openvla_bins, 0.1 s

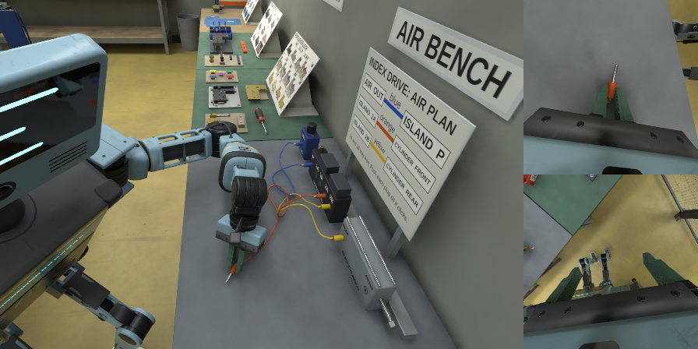R -270 232 165, -4 77 64, -39 57 -72, 110. L -67 230 749, -18 92 35, -91 -29 29, 13. Base. Camera 672, 4 -77 -64

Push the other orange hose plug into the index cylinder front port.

128 128 128 128 128 128 255 128 128 128 128 128 128 1 128 128 128
